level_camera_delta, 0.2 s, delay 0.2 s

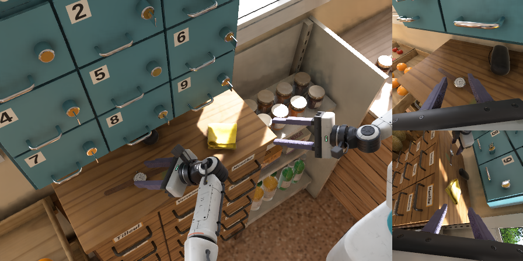R 237 992 659, -86 37 35, -12 -81 57, 60. L -168 1020 529, -77 57 27, 33 0 94, 59. Camera 1074, -1 83 56, 100 1 0

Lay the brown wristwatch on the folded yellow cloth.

R500500500500500500500 L494509506500479500500
